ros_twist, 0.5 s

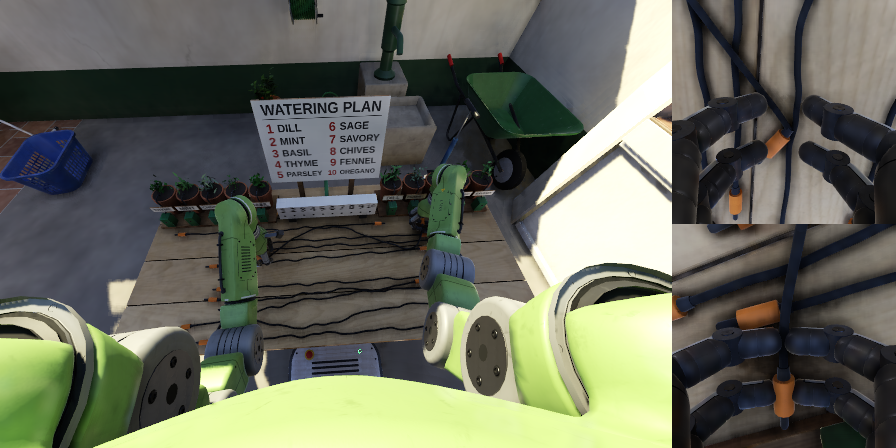R 529 -361 10, -8 3 -100, 30 95 0, 0, tips 19 -8 130, 18 8 130, -18 11 129, -18 -12 129. L 431 219 46, 0 -2 -100, -100 -9 0, 22, tips 18 19 146, 18 -19 147, -18 -19 146, -18 19 146. Base. Camera 103 -5 757, 53 -3 -85, -6 -100 0

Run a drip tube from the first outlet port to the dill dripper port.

right_twist: {linear: {x: -0.028, y: 0.065, z: 0.048}, angular: {x: -0.01, y: -0.06, z: 0.19}}
right_gripper: {position: 0.000}
right_thumb: {thumb_x: 0.000, thumb_y: 0.000, thumb_z: 0.000}
right_index: {index_x: 0.000, index_y: 0.000, index_z: 0.000}
right_middle: {middle_x: 0.000, middle_y: 0.000, middle_z: 0.000}
right_ring: {ring_x: 0.000, ring_y: 0.000, ring_z: 0.000}
left_twist: {linear: {x: 0.000, y: 0.000, z: 0.000}, angular: {x: 0.00, y: 0.00, z: 0.00}}
left_gripper: {position: 0.022}
left_thumb: {thumb_x: 0.000, thumb_y: 0.000, thumb_z: 0.000}
left_index: {index_x: 0.000, index_y: 0.000, index_z: 0.000}
left_middle: {middle_x: 0.000, middle_y: 0.000, middle_z: 0.000}
left_ring: {ring_x: 0.000, ring_y: 0.000, ring_z: 0.000}
cmd_vel: {linear: {x: 0.000, y: 0.000}, angular: {z: 0.000}}
